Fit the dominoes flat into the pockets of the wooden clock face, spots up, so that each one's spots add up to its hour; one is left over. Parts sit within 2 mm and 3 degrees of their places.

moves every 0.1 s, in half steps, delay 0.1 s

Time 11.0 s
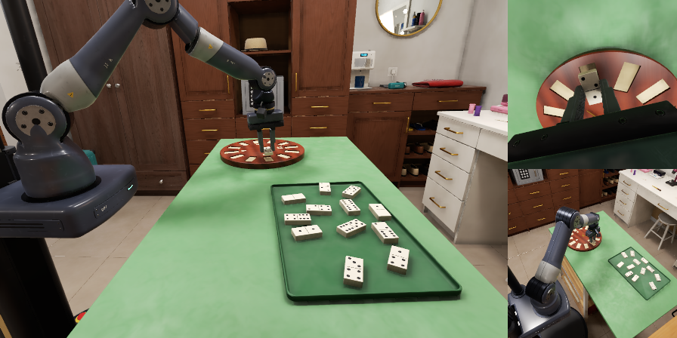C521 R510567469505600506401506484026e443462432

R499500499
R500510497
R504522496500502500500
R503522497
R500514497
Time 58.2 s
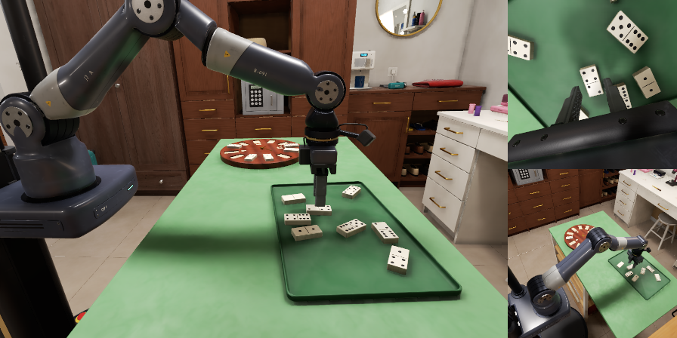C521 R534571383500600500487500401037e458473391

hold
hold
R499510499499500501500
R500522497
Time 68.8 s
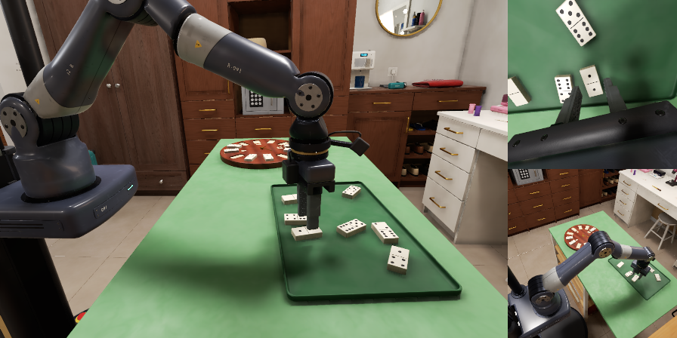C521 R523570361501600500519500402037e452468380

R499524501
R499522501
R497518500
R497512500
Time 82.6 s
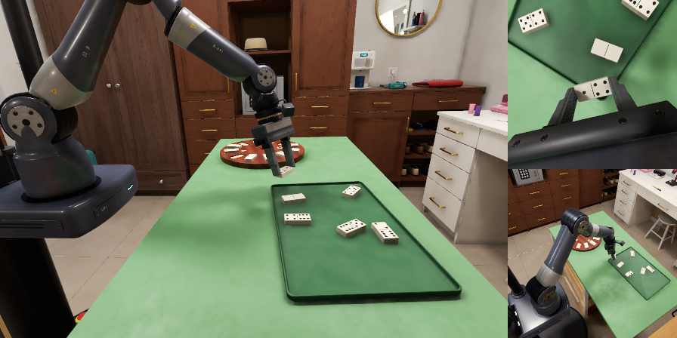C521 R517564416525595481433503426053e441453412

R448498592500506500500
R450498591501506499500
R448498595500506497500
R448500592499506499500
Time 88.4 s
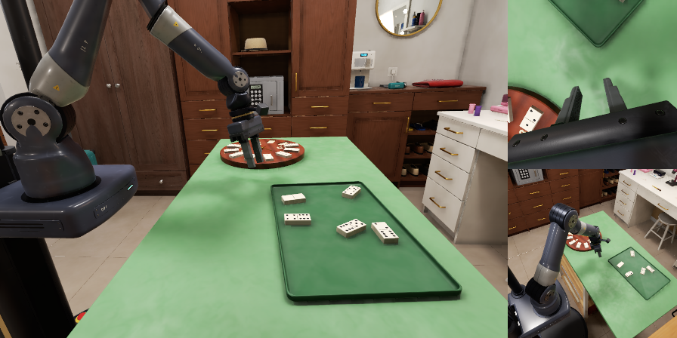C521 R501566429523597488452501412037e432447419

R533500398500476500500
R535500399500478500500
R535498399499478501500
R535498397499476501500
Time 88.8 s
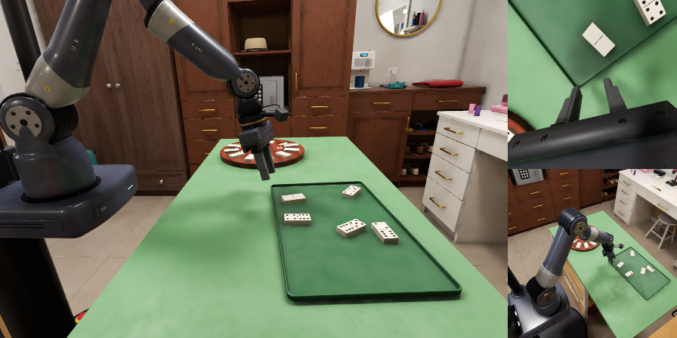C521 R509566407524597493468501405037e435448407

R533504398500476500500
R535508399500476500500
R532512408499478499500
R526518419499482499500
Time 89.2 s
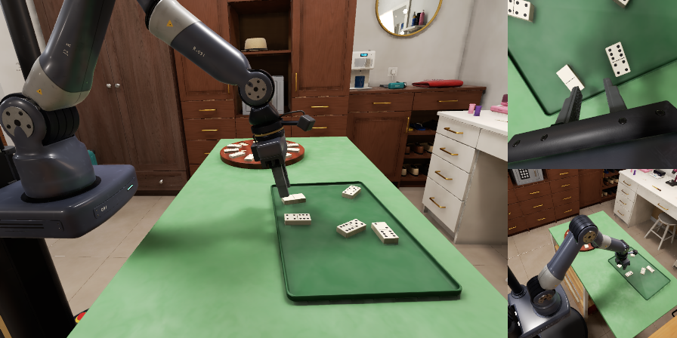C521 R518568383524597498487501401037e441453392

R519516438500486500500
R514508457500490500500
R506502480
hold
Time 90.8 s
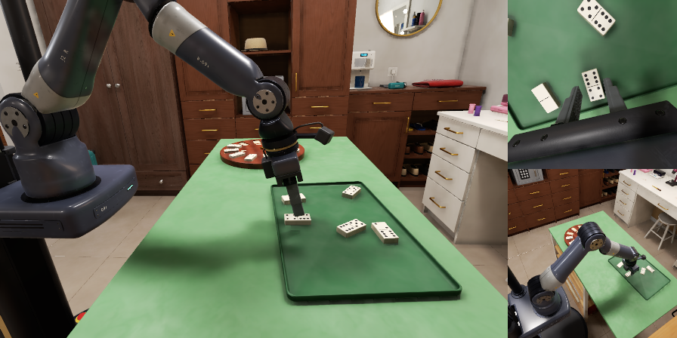C521 R521571374524597499495500400037e445457387

R497520500
R497514500
R499506499
R499502499
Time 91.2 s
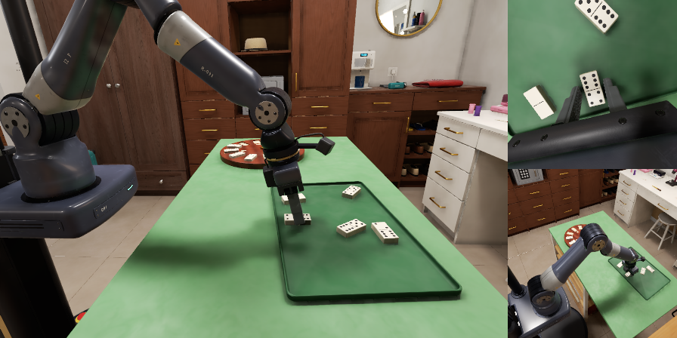C521 R521576374523597499496500400037e447460387

hold
R497500500499500499483
hold
hold
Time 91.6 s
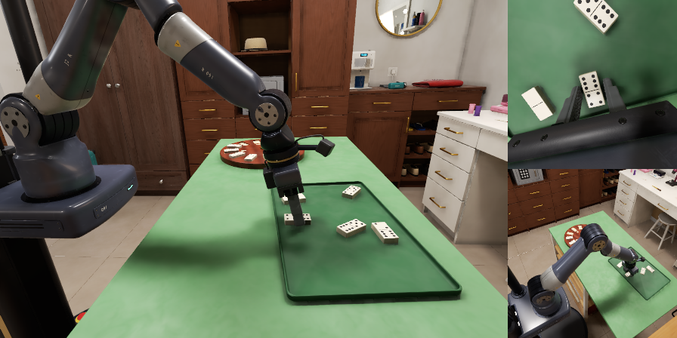C521 R521576374524597498496499400031e447460387

hold
hold
hold
R499484499500500500490
R500468503500498500500
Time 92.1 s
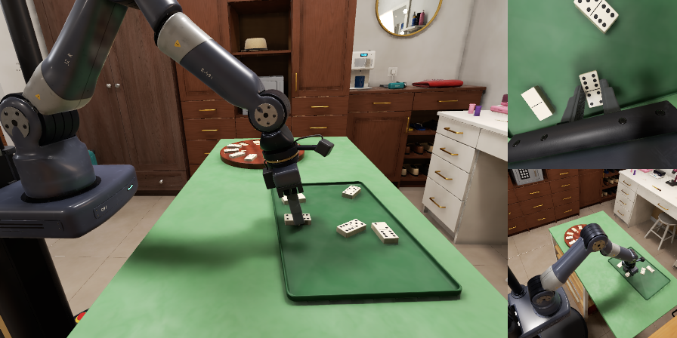C521 R521576374524597498496499400026e447460387

R499454521500494500500
R496452544500490500500
R495460571499484499500
R495474591499478499500
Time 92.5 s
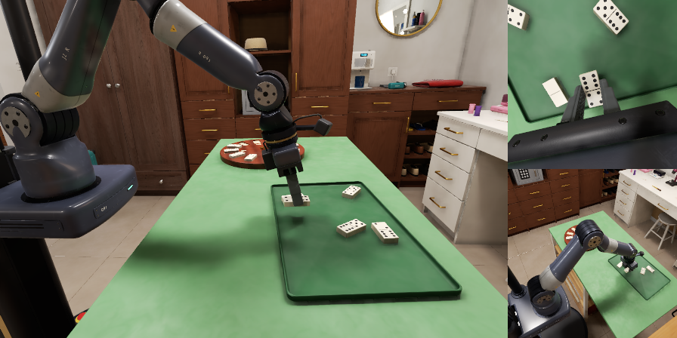C521 R521567380524597499501499400026e443455390

R495486605500474500500
R495492610500474500500
R495498610499474499500
R494500609499474499500
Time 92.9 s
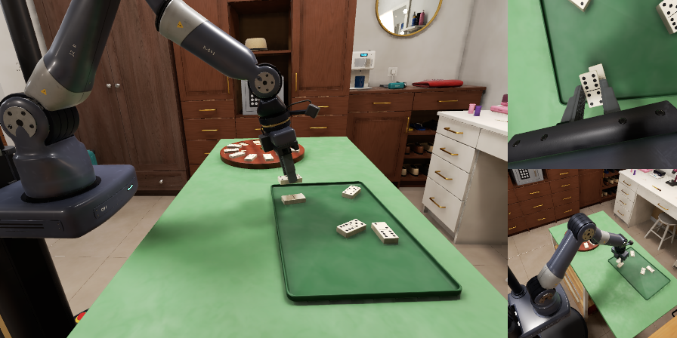C521 R521564403525597503520498402026e441452399

R495500610501472499500
R496498612501472499500
R495498610501474499500
R494498609501474499500
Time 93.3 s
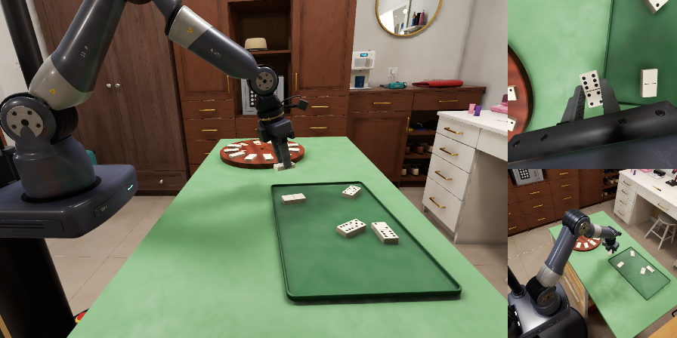C521 R520565427524597507539497408026e441453410

R495498610501474499500
R495498610499474499500
R495500610499472499500
R496498609501472499500
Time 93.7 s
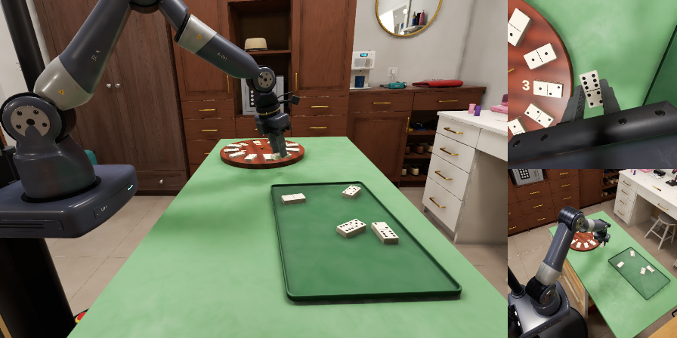C521 R519565451523597511556496418026e441455420

R495498610501474499500
R494498612501474499500
R495498608501474499500
R495498608501472499500
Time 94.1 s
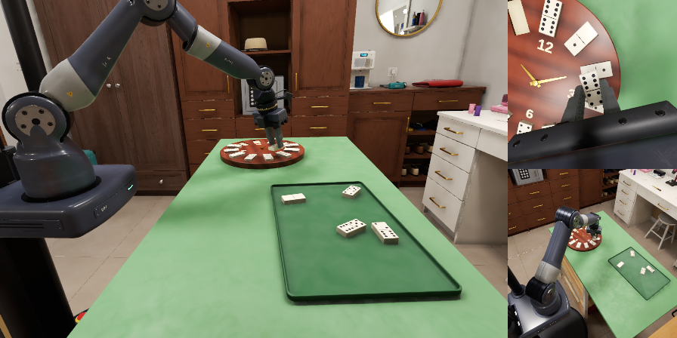C521 R518565476521596516572495430026e442461431

R495498608501474499500
R495498610503474497500
R495500610503474497500
R495504610501474499500
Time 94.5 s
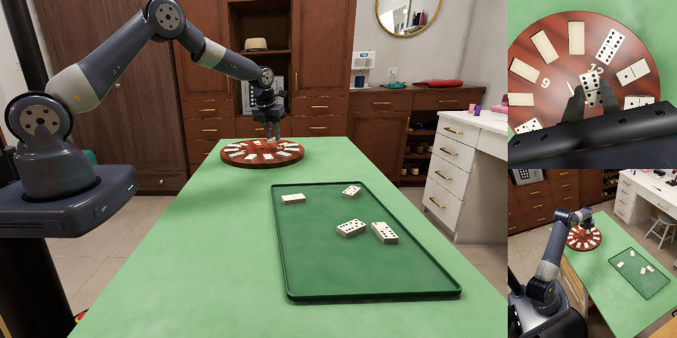C521 R517565500519596520584495446026e443469442

R496510600501474499500
R496514586501478499500
R496512566501484499500
R496508544501490499500
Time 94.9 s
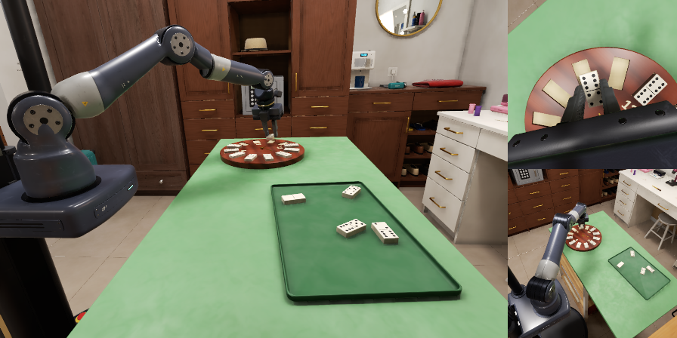C521 R516568521515596523592495462026e445484453

R497500520
R499498504501498499500
hold
hold
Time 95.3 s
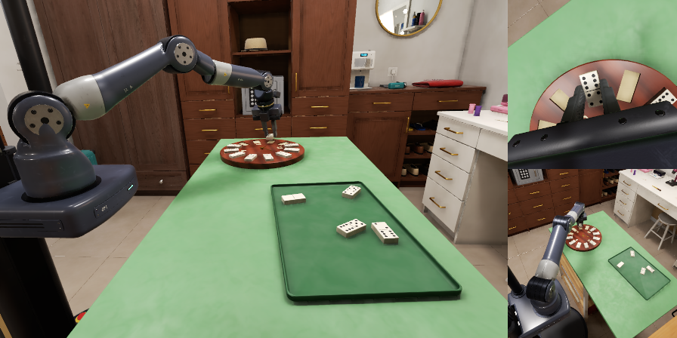C521 R516569525515596524593494465026e446489456

hold
hold
R499496496
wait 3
R499504499
R499512499
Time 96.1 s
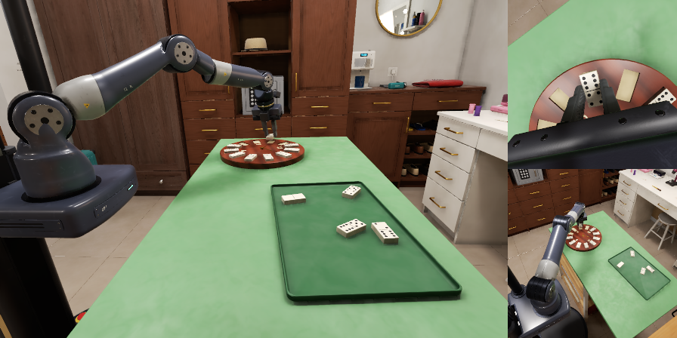C521 R516569525515596524593494465026e446489456

R499516499
R499512499
R494506497
R493502496500500503500
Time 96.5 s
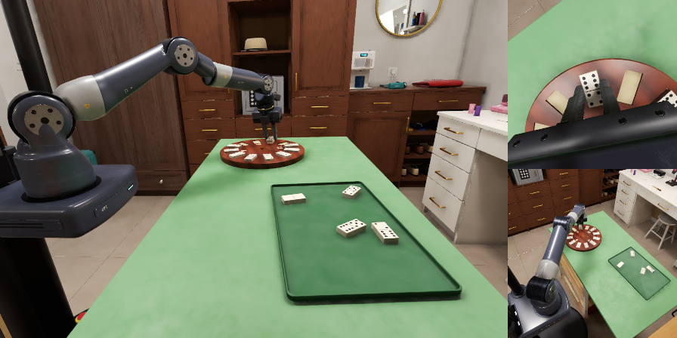C521 R516572525515596524593494465026e446490457

R494500497499500507500
R497504497496500510500
R499504499497500509500
R500504497
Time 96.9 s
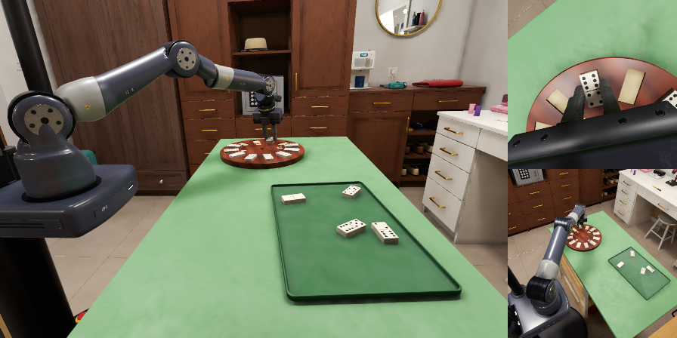C521 R516572525511597523594498465026e447493457

R499500499500500503500
R499498499
hold
hold
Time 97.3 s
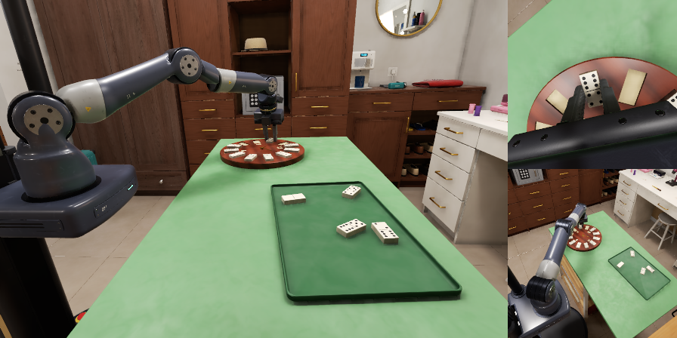C521 R516573524508597522594500465026e448497457

R499498499501500499515
R499498499501500499509
hold
hold
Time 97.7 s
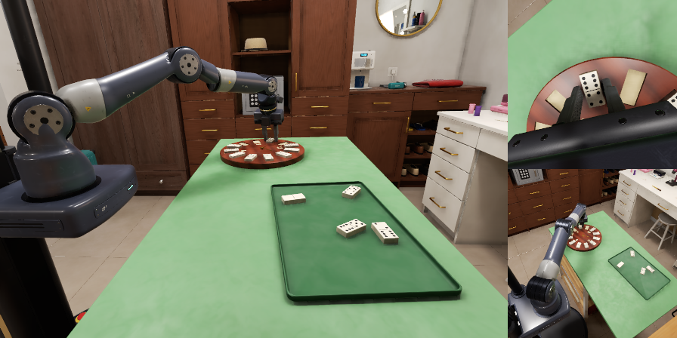C521 R516573524509597523594500465035e448496457

R499492499
R497480497499500501500
R500472486499502501500
R505470469500506500500
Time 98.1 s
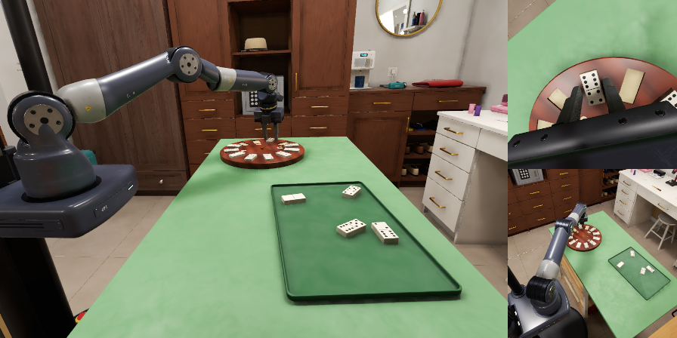C521 R516571524508597522593500465035e448496457

R511474443500512500500
R519480421500516500500
R523488405500518500529
R525494398500520500500
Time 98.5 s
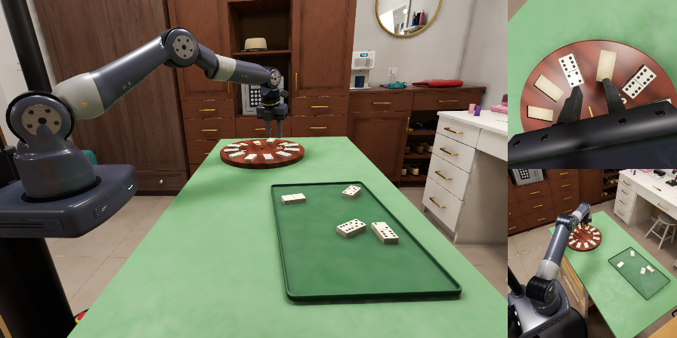C521 R521566508511597521589500454040e448482448

R526496394500522500500
R525496392500522500500
R525496392500522500500
R525498392500522500500
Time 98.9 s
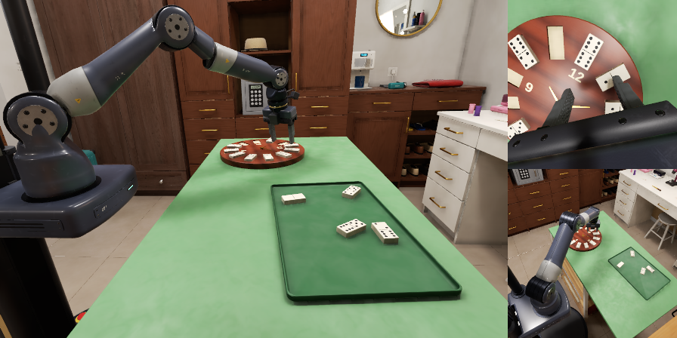C521 R527566485514597520580501440064e450473437

R525500395500522500500
R528498392499522499500
R526498394497520500500
R526498394499522501500
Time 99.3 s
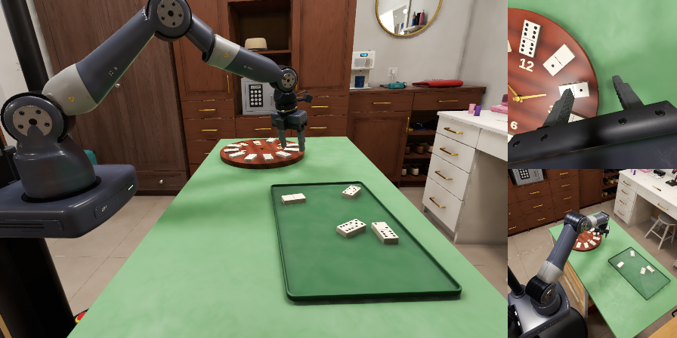C521 R532566465517597517571500430064e451470429

R525498395500522500500
R526498394500522500500
R526498394500522500500
R526498394499520499500
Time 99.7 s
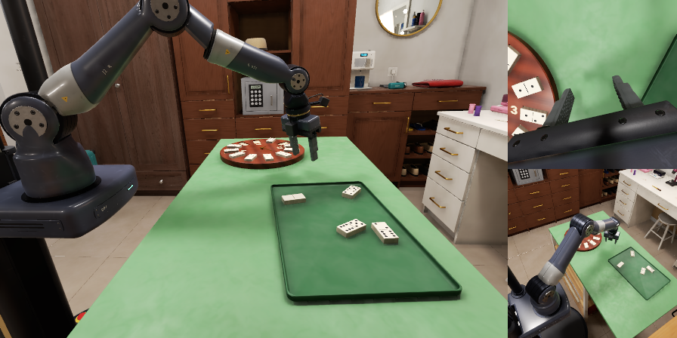C521 R538566443519597515558501419064e454468418

R525498392499522499500
R525498395500522500500
R526498394500522500500
R526498394500522500500
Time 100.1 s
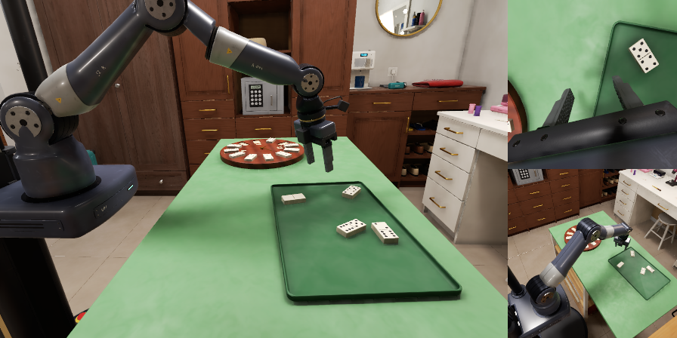C521 R544566420521597511544501410064e456469408

R526498397499520499500
R526498394499520499500
R525498395500522500500
R526498397500522500500
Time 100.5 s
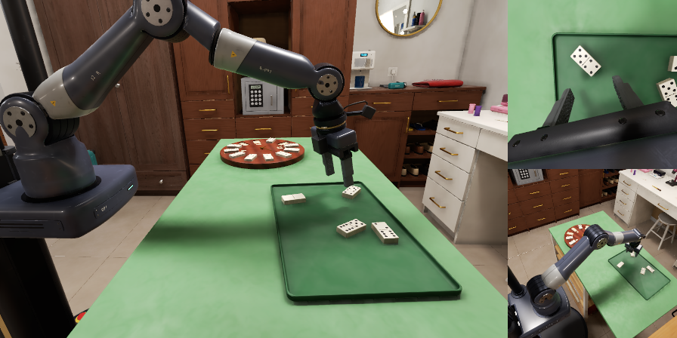C521 R550566397523597508530501405064e459473397

R525500395499522499500
R526504394499522499500
R526508399500520500500
R523516411500518500500
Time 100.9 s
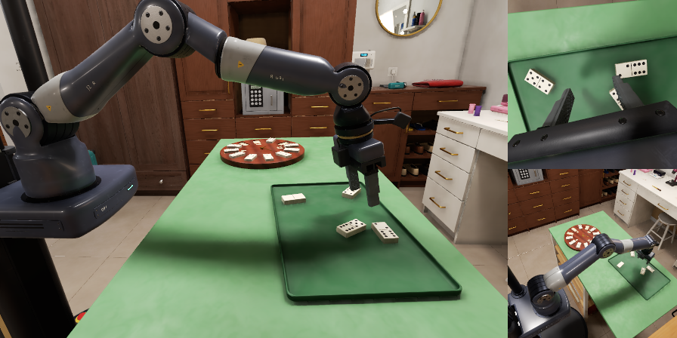C521 R557567374524597504513500401064e462481387

R518516428499516499500
R511512446499512499500
R505506469
R503500489
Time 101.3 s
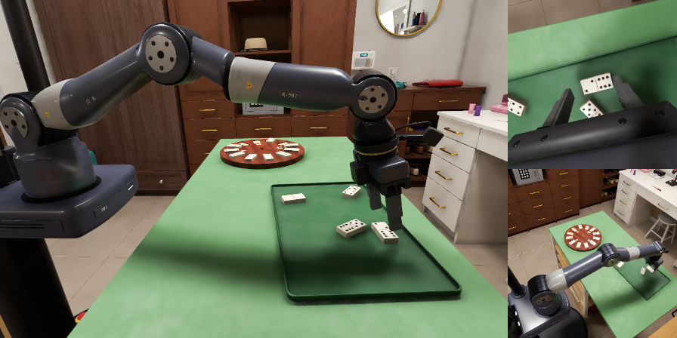C521 R560570360524597501503500400064e465493379

hold
R497498500
hold
hold
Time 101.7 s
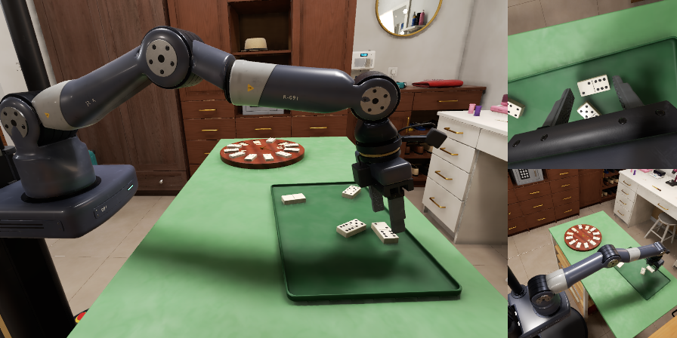C521 R560570359524597501503500400064e466495379

hold
hold
R499498501
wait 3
R497512500500502500500
R496524501499502501500
R496526501
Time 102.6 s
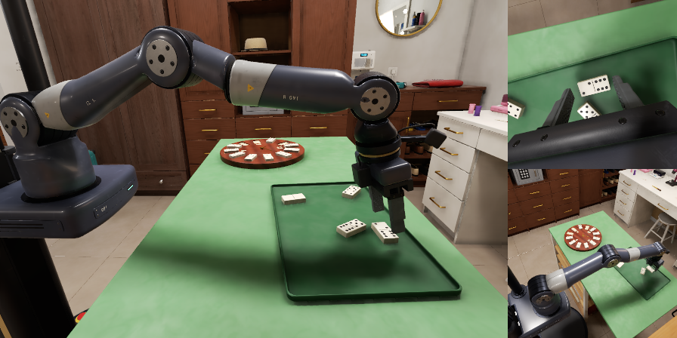C521 R560572359524597500503500400064e466496379

R497520500
R499514499
R499508499
hold
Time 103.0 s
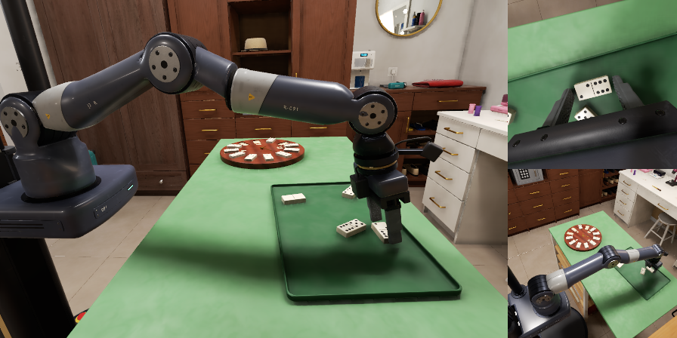C521 R560576359523597500503499400064e467497379

R499498501
R499498501500500500483
hold
hold
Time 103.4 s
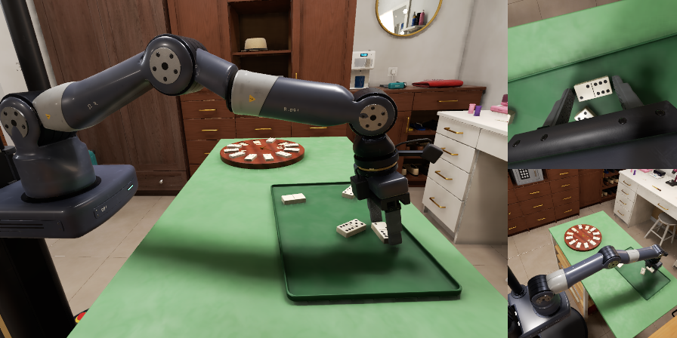C521 R560577359523597500503499400058e467498379

hold
hold
hold
R497484500500500500490
R496468504
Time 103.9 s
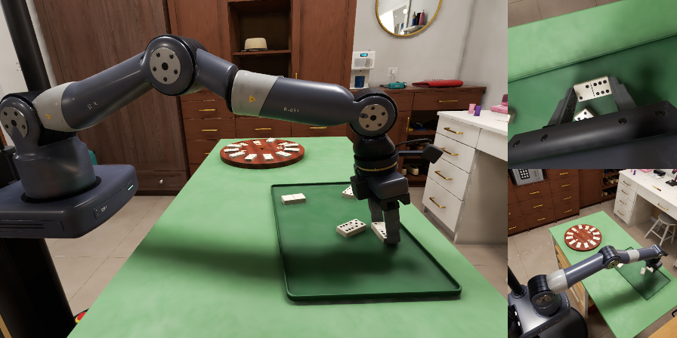C521 R560576359523597500503499400053e467497379

R489454520500498500500
R479450541500496500500
R469458565501492499500
R461472585501490499500
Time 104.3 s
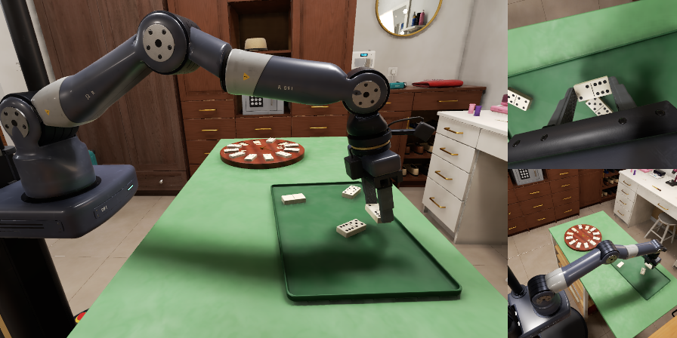C521 R558567366524597500505499400053e464489381

R455486596500490500500
R453490599500488500500
R453496599503488500500
R453498602503488500500
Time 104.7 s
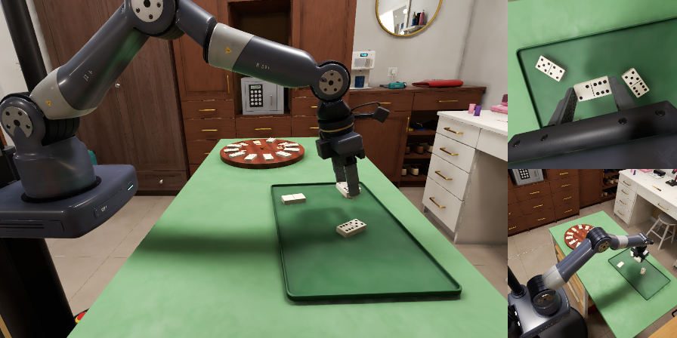C521 R548564386524597503513500401053e458473391

R453498602501488499500
R453498602501488499500
R451498601503488500500
R453498599503488500500
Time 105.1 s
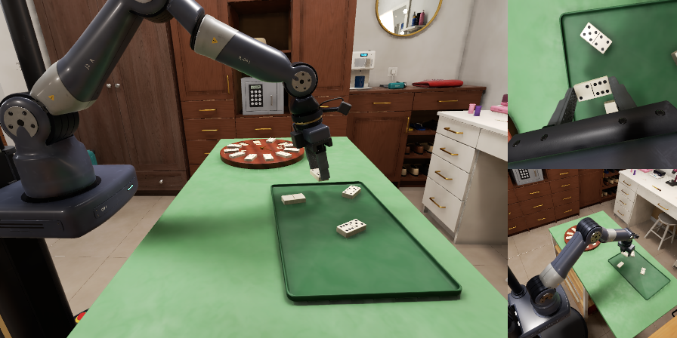C521 R538565409525597506522500402053e452463401

R453498602501488499500
R453498602500488500500
R451498604501486501500
R453498599503488500500
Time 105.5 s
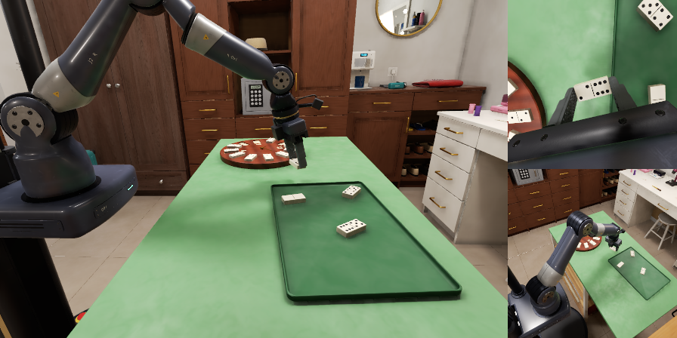C521 R528564431524597509531501405053e446458411

R453498599501488499500
R453496599501488499500
R453498602503488500500
R453498602503488500500
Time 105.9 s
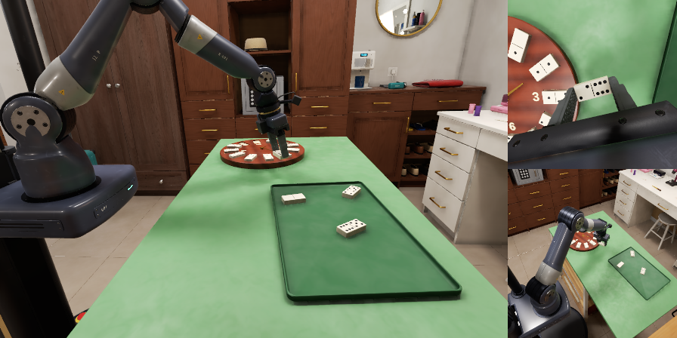C521 R518564453524596512539501408053e441456421

R454498601503488500500
R453496599501488499500
R453498599501486499500
R453498599503486500500
